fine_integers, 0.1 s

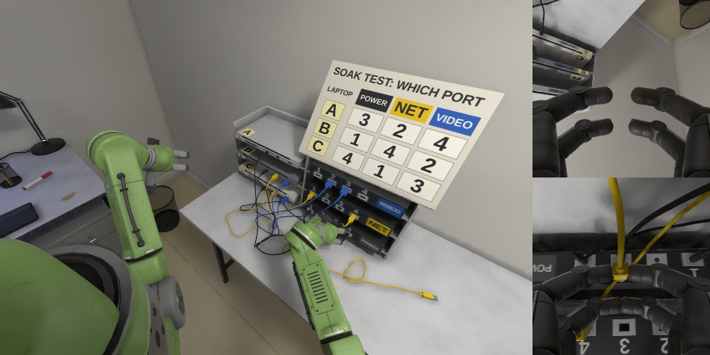R 642 40 888, 78 -22 -59, 27 96 0, 9, tips 19 -13 130, 18 12 131, -18 5 129, -18 -5 129. L 497 523 1109, 71 25 -66, -34 94 0, 16, tips 19 16 131, 18 -16 131, -18 -16 131, -18 16 131. Base. Head 25 41. Camera 109 38 1536, 68 32 -66, 42 -91 0
64248,4001,88756,2994,21839,-1556,932,1861,-1294,13047,1842,1238,13072,-1842,494,12917,-1842,-529,12948,49742,52299,110852,-3957,22678,1729,1617,1884,1614,13081,1842,-1604,13077,-1842,-1554,13053,-1842,1580,13080,0,0,0,4345,7214

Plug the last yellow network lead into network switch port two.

64520,3907,88733,2983,21844,-1540,0,1859,-192,12446,1842,-411,12117,-1842,-858,12160,-1842,816,12092,49760,52295,110845,-3952,22677,1739,1602,1882,1662,13078,1842,-1627,13077,-1842,-1533,13021,-1842,1502,13050,6,-4,-1,4325,7215
